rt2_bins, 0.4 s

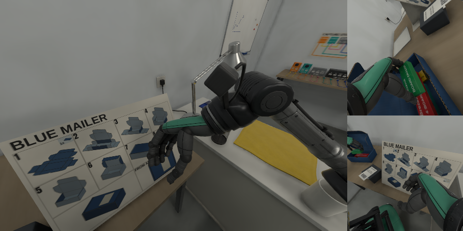R 341 -3 974, -46 39 -80, 76 64 -12, 40, tips 15 19 124, 21 75 125, 4 74 125, -12 75 122, -28 77 109. L 196 659 873, 22 18 -96, -80 60 -7, 96, tips 15 11 124, 21 -105 124, 4 -104 125, -12 -97 122, -28 -96 106. Base. Camera 205 -9 1205, 81 -9 -58, -9 -100 2

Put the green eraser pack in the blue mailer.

0 128 128 128 128 128 128 148 128 128 128 128 128 128 128 128 128 128 128 128 128 128 128 129 146 123 132 135 125 30 129 125 128 128 129 128 128 129 128 128 128 128 128 128 128 128 128 128
